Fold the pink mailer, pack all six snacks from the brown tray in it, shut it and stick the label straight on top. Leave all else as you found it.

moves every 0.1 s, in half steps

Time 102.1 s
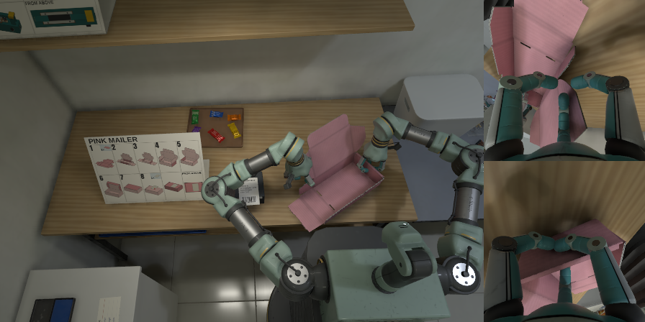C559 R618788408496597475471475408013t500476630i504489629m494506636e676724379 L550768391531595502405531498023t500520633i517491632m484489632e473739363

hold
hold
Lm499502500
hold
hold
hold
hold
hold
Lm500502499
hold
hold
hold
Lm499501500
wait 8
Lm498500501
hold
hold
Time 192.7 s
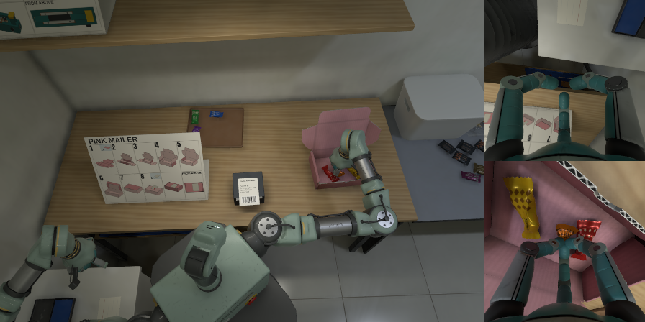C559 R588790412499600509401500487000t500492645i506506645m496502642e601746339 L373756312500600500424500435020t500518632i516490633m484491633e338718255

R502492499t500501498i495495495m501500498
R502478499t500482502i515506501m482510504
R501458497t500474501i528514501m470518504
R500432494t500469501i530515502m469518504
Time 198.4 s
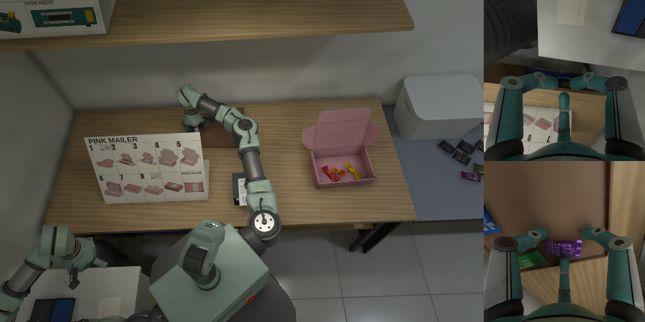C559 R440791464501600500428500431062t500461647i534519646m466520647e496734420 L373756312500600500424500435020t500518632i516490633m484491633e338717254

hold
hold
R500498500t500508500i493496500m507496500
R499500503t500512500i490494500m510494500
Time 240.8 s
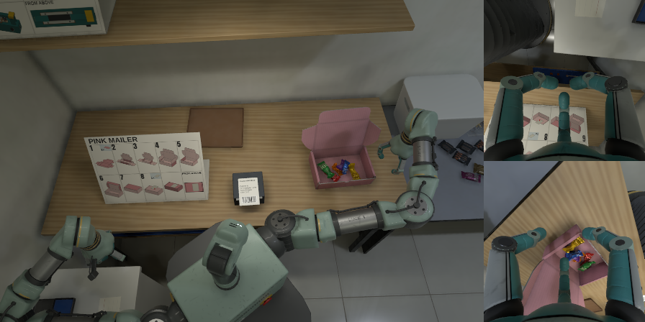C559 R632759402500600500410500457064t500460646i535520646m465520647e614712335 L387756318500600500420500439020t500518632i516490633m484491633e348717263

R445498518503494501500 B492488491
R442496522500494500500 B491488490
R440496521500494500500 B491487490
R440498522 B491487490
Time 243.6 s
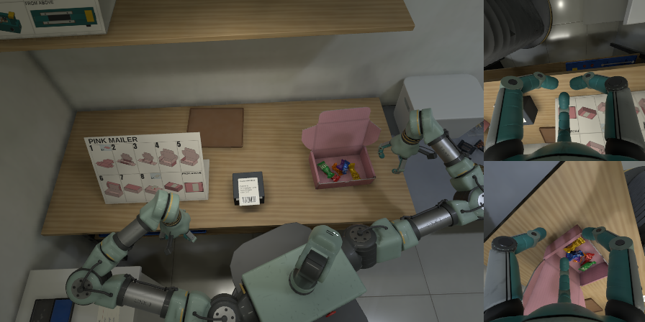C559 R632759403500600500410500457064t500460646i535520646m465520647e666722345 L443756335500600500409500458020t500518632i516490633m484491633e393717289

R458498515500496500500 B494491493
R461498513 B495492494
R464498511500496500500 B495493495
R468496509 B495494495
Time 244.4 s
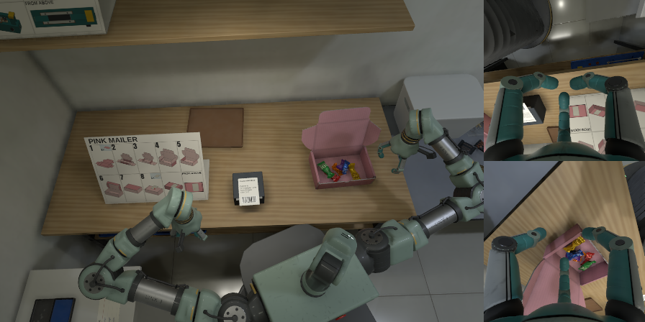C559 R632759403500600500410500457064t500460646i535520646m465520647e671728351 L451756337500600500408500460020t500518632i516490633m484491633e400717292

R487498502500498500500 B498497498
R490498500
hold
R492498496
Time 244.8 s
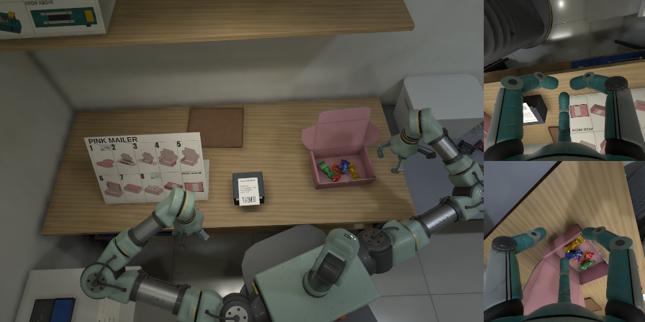C559 R631759403499600500410500456064t500460646i535520646m465520647e671729353 L452756337500600500408500461020t500518632i516490633m484491633e401717292

R490496492 B499499499
R490496492 B499498498
R488498494 B500497498
R488498496 B500496498
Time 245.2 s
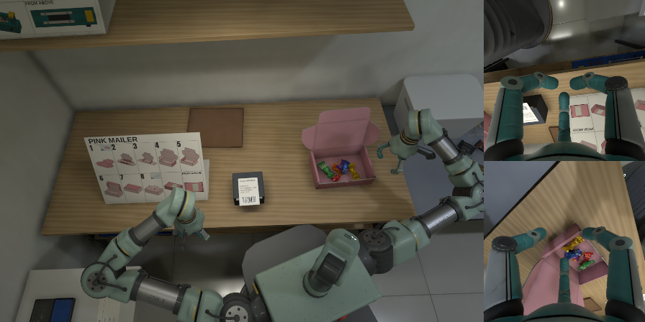C559 R631759402500600501410500456064t500460646i535520646m465520647e672729353 L453756337500600500408500461020t500518632i516490633m484491633e402717293

R481500501500498500500 B499495497
R478498500 B499494496
R476498497 B500493496
R473498497500498500500 B500492496
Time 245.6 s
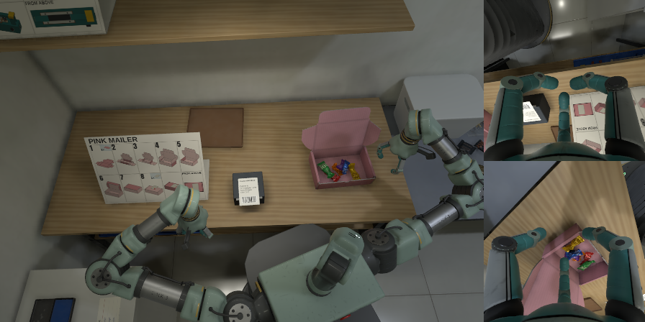C559 R631759403500600501410500457064t500460646i535520646m465520647e673731356 L456756339500600500407500462020t500518632i516490633m484491633e404717295

R467500499 B499492495
R466498500500496500500 B499491494
R462498498 B499490494
R460498499500496500500 B499489493
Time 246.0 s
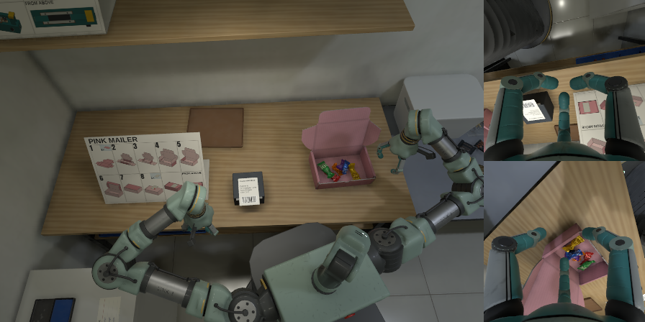C559 R631759403500600500410500457064t500460646i535520646m465520647e675733359 L460756341500600500407500464020t500518632i516490633m484491633e408717298

R456500500500496500500 B498488493
R453498500500496500500 B498487492
R450498500500496500500 B499486492
R449496499500496500500 B499486492
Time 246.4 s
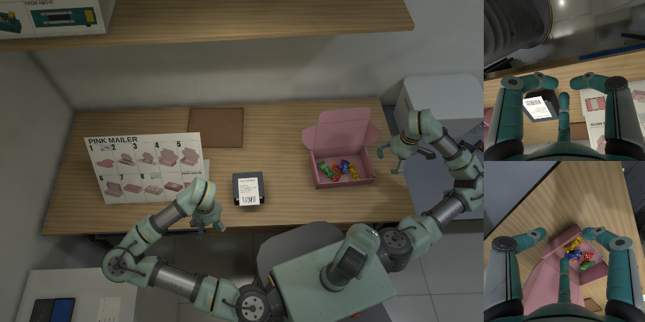C559 R631759403500600500410500457064t500460646i535520646m465520647e679734364 L467756344500600500406500466020t500518632i516490633m484491633e414717303

R446498501500494500500 B498486492
R443496501 B498485491
R440496499501496502500 B498484490
R440496499501496502500 B498484490
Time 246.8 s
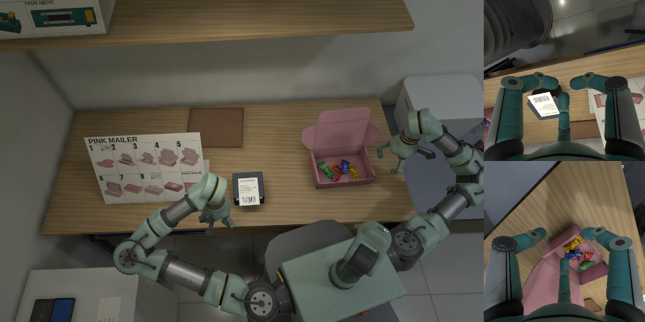C559 R631759403500600500410500457064t500460646i535520646m465520647e682734369 L474756348500600500405500468020t500518632i516490633m484491633e421717308

R439498501500494500500 B498484490
R436498501500494500500 B499483490
R436498501500494500500 B498483489
R436498502500494500500 B498483489
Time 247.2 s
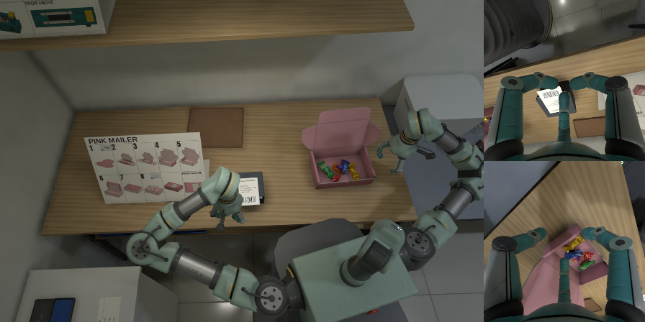C559 R631759403500600501410500456064t500460646i535520646m465520647e685734374 L483756352500600500404500471020t500518632i516490633m484491633e428717314

R435498501500494500500 B498482489
R432496498 B498482490
R433498500501494501500 B498482490
R432498499501494501500 B498482489
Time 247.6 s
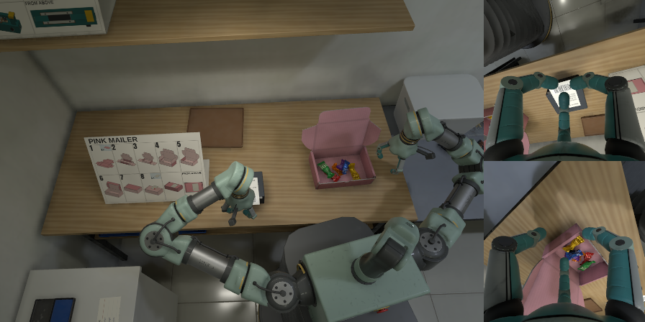C559 R631759403500600501410501456064t500460646i535520646m465520647e688734380 L493756356500600500403500474020t500518632i516490633m484491633e436717319

R432496500500494500500 B498482489
R432498501500494500500 B498482489
R434496500500494500500 B498483489
R435498502 B498483490
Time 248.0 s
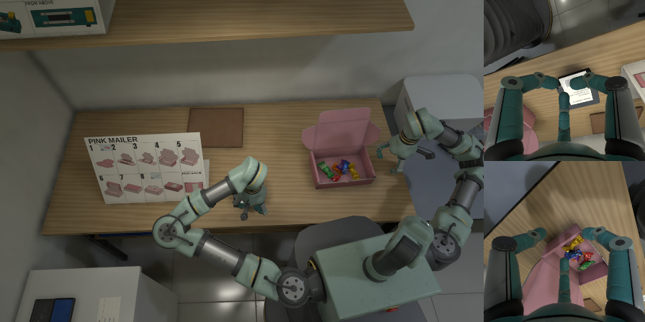C559 R631759403500600501410501456064t500460646i535520646m465520647e689734385 L502756360500600500403500477020t500518632i516490633m484491633e445717325

R436498501500496500500 B498483490
R436498501500494500500 B498483490
R438498500 B498484490
R438496501501494501500 B498484490
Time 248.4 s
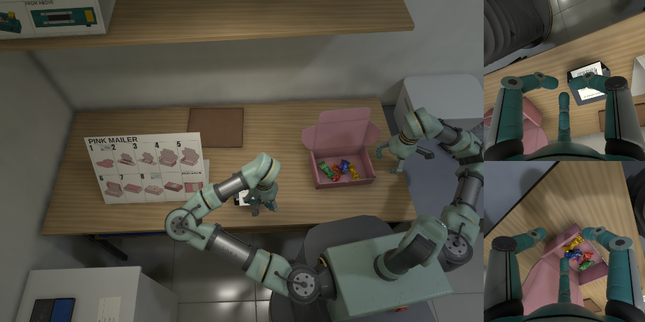C559 R630759403501600500410501456064t500460646i535520646m465520647e690734389 L511756363500600500402500480020t500518632i516490633m484491633e453717329

R441496501 B499484490
R443498502501494501500 B499485491
R446498502 B498486492
R446498499499496501500 B498486492
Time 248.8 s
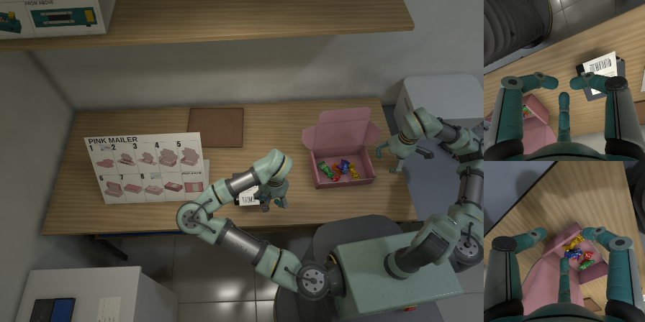C559 R630759403500600501410501456064t500460646i535520646m465520647e690734392 L520756366500600500402500483020t500518632i516490633m484491633e460717334

R449496497500496500500 B499486492
R453498498500496500500 B499487492
R456498501500496500500 B499488493
R457498500500496500500 B499489493
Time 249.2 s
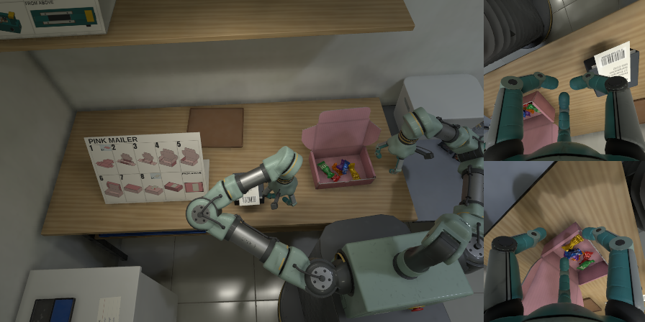C559 R630759403500600500410500456064t500460646i535520646m465520647e690733394 L527756368500600500401500485020t500518632i516490633m484491633e467717337

R460498500 B499490494
R464498498502496501500 B499491494
R467498498 B499492495
R472498500 B499493495
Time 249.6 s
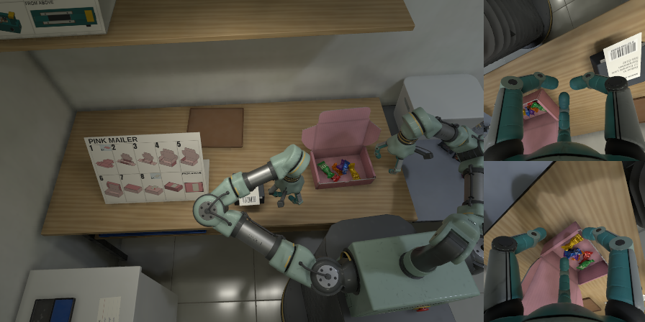C559 R629759403500600501410500456064t500460646i535520646m465520647e690733395 L532756369500600500401500487020t500518632i516490633m484491633e472717340

R474498499500498500500 B499493496
R480496499 B499494497
R483496499500498500500 B499495498
R486498499 B500496498
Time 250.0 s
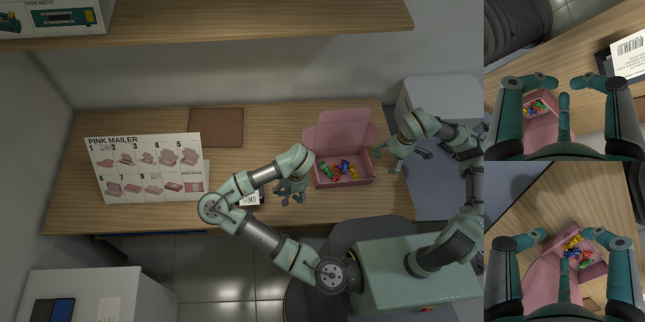C559 R629759403500600501410500456064t500460646i535520646m465520647e690733396 L535756370500600500401500488020t500518632i516490633m484491633e475717341

R488498498 B500497498
R493498499
hold
hold
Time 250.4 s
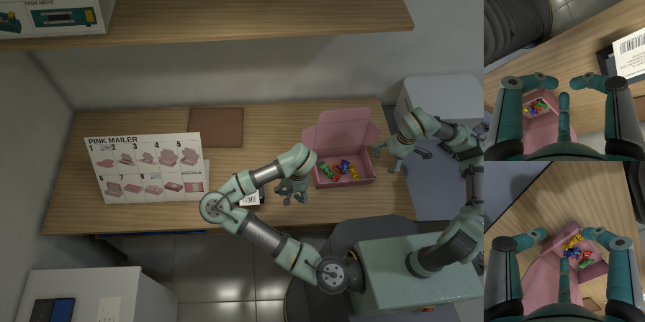C559 R628759403500600501410500456064t500460646i535520646m465520647e689733396 L536756370500600500401500488020t500518632i516490633m484491633e476717341

hold
hold
hold
E505501
E525502
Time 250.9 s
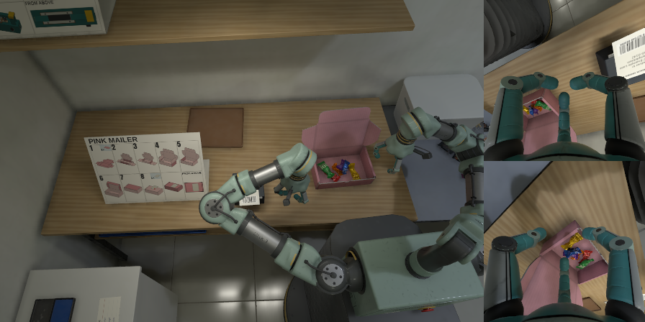C559 R628759403500600501410500456064t500460646i535520646m465520647e689733396 L536756370500600500401500488020t500518632i516490633m484491633e475717341

E555504
E590506
E620508
E641510
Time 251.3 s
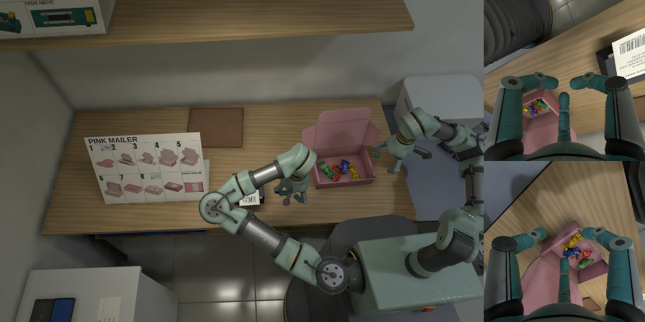C559 R628759403500600501410500456064t500460646i535520646m465520647e689733396 L536756370500600500401500488020t500518632i516490633m484491633e475717341

E650510
E646510
E630509
E603507
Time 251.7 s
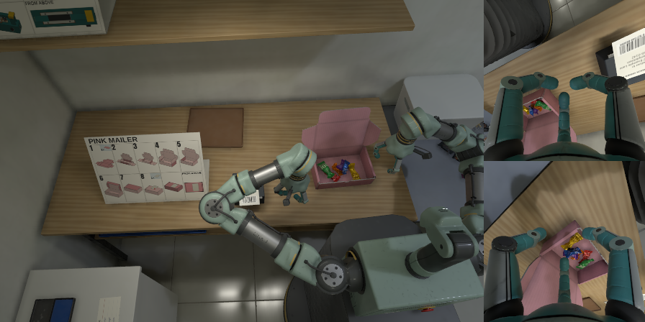C559 R628759403500600501410500456064t500460646i535520646m465520647e689733396 L536756370500600500401500488020t500518632i516490633m484491633e475717341

E567504
hold
hold
hold
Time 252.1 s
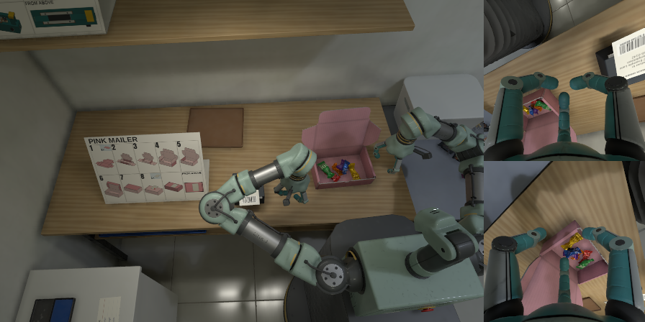C559 R628759403500600501410500456064t500460646i535520646m465520647e689733396 L536756370500600500401500488020t500518632i516490633m484491633e475717341

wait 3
Lt500500501
Lt500504504i503498503m496498503
Lt500518512i517490513m483490513
Lt500543516i537479516m462479516
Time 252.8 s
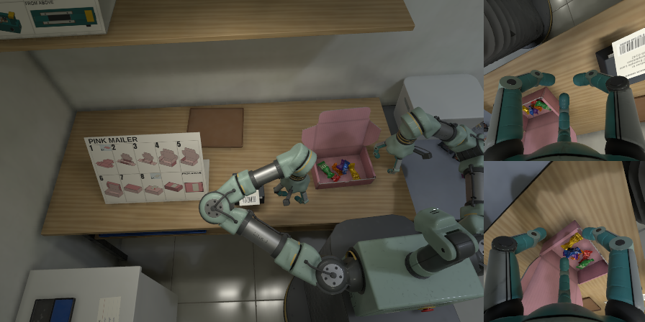C559 R628759403500600501410500456064t500460646i535520646m465520647e689733396 L536756370500600500401500488043t500530641i526485642m474485642e475717341

Lt500550511i546474510m454474510
Lt500540502i538478501m462478501
Lt500524497
hold
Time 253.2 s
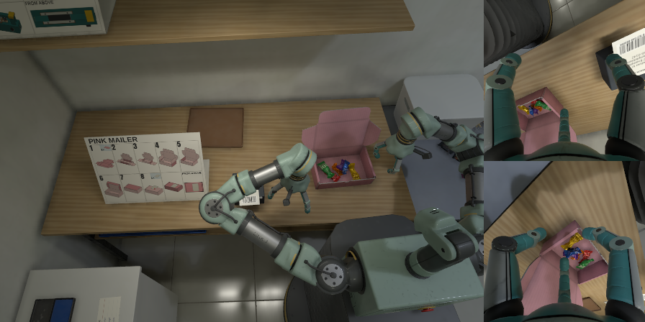C559 R628759403500600501410500456064t500460646i535520646m465520647e689733396 L536756370500600500401500488142t500579647i569460647m431460647e475717341

hold
R505504505495506524500t500501500i499499500m501499500e521546491 L526494539509510482500t500499500i500500499m501500500
R511510513491514547500t500510500i491495500m509495500e546588478 L552492581516522465500t500486500i492505500m508505500
R517518521485520567500t500512500i490494500m510494500e565622462 L572490614522530450500t500487500i490506500m510506500
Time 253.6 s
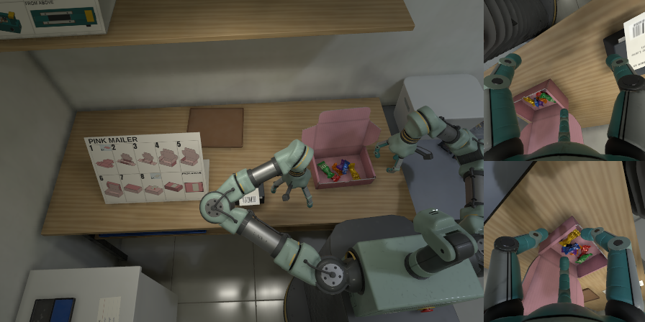C559 R628760404485599498410485460054t500465647i530517647m470518647e692739395 L541756378512599505401512495132t500573647i565462647m435462647e476719343

R520520524484522572500t500512500i490494500m510494500e570626449 L577488626523534446500t500490499i490506499m509505499
R518522524483524574500t500512500i490494500m510494500e565628439 L572478628526534445500t500495499i491505499m508505499
R513520520485524575500t500512500i490494500m511494500e550632433 L561462629526532445500t500496500i490506500m509505500
R509520519485522575500t500512500i489494500m511494500 L541440628525530447500t500496500i489506500m510506500
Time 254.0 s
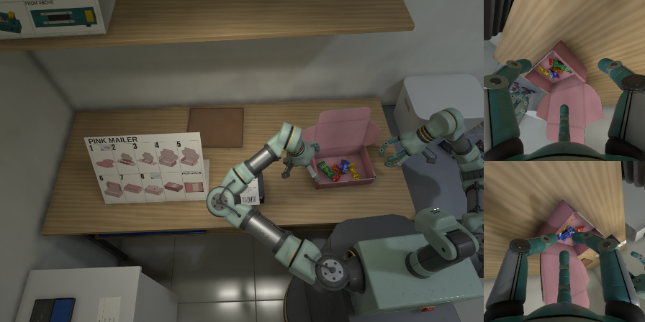C559 R629763408445583494420445475025t500481647i518510647m482511647e703760386 L553752400543590512410541517109t500564647i553469646m446469647e479727349

R507524519486522573500m508495500 L519422626525528449500t500494500i489506500m510506500
R503534519485520567500t500508497i489494495m511494495 L501408621524528453500t500493500i489506500m510506500
R493544517489518555500t500503500i497498500m503498500 L494402617524528453500t500492500i489506500m510506500
R478548511492512537500t500507497i491495495m509495495 L495402615521528454500t500492500i490506500m510506500
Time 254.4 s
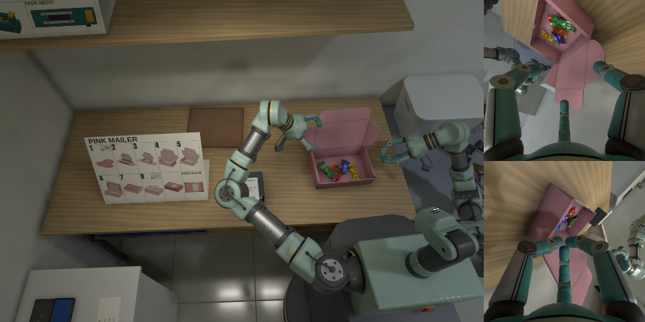C559 R628769412418557496444418488006t500489646i510505645m491505645e703783374 L555737420568572513429560537084t500556647i540477647m458476647e485729357

R468550503t500499501i502501502m498501502 L500410610521526456500t500492500i490506500m510506500
R471534500t500505498i494496497m507496497 L526446592516518467500t500491500i490506500m510506500
R482518497t500512493i484491489m516491489 L556486568512510480500t500489500i490506500m511506500
Rt500500501i499500500m501499500 L558508539t500488500i490506500m511506500
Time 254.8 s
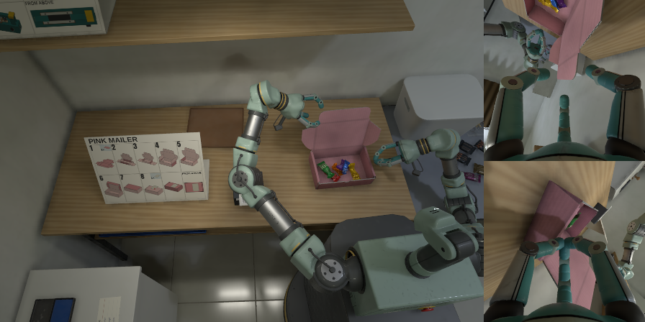C559 R624774412415553496448415490000t500493644i506503644m494503644e699791369 L560728435581558510445568549057t500544647i528484647m471483647e496726367

Rt500496503i503503503m496502503 L537508517503500497500t500488500i491505500m510506500
R501498498t500497502 Lt500488500i496503500m505503500
Lt500488500i497502500m504502500
Lt500497499i496502498m505503498
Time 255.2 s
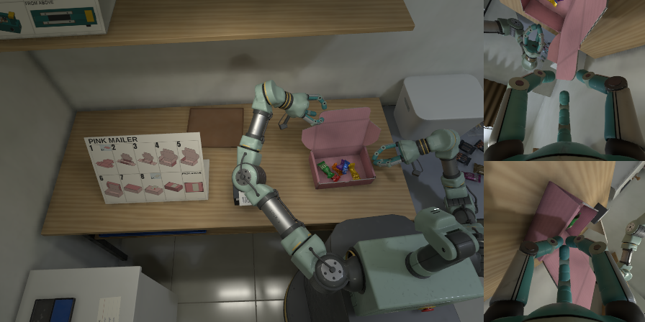C559 R624774412415553496448415490006t500489646i509506647m491505647e699791369 L563729437581557510446568550036t500529647i522488647m478487647e499727370

Ri501500500 Lt500489496i483509493m517510493
Lt500497500i499500500m501501500
Lt500489497i491505496m509505496
R503498497 L501498496t500501502i508496503m492495503
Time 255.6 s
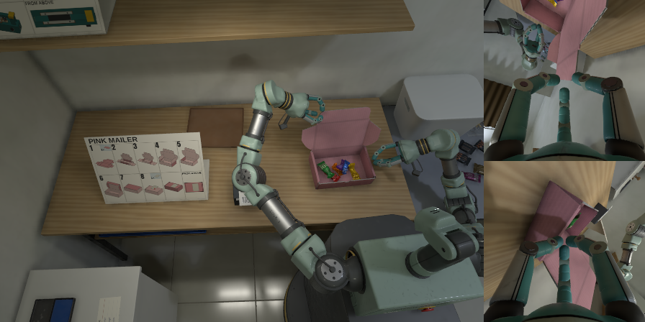C559 R624774412415553496448415490006t500489646i510506647m491505647e699791369 L563729437581557511446568550017t500520644i513492643m487493643e499727370

hold
R503498497
hold
hold
R496506501t500505500i496498500m505497500
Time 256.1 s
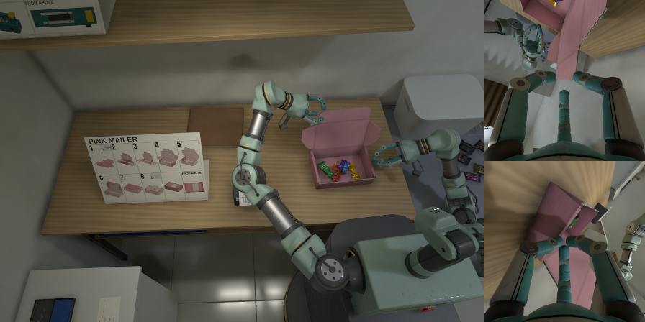C559 R624774412415553496448415490006t500489646i510506647m491505647e699791369 L563729437581557511446568550031t500524647i520488646m480488646e499727370

R491516502
R491522502t500505500i496497500m505497499
R496522501t500501499i498499499m503498498
R500520500t500510495i488493493m513492492
